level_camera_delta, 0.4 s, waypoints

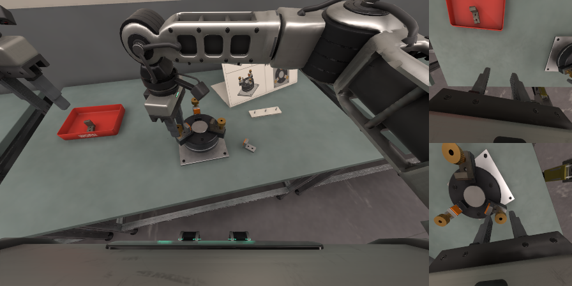R -103 299 265, 1 100 0, -13 0 -99, 37. L -369 212 257, 0 100 0, 100 0 -1, 45. Base. Head 0 55. Camera 1295, 0 82 57, 100 0 0

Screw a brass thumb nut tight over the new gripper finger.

R500500500500460501500 L500500500500501500500 B500500500 E500497
